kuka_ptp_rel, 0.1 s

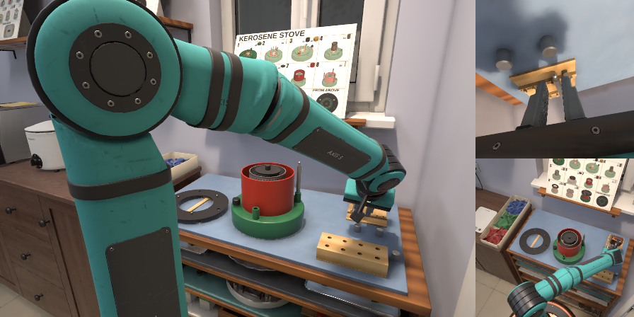R joints 18 -6 123 39 38 -57, 658 -107 66, 58 22 -79, -24 97 9, 19. Camera -87 -268 449, 73 61 -31, 63 -78 -3

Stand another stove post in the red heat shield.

PTP_REL {A1 -0.41, A2 0.81, A3 0.13, A4 0.67, A5 -0.94, A6 -0.58}
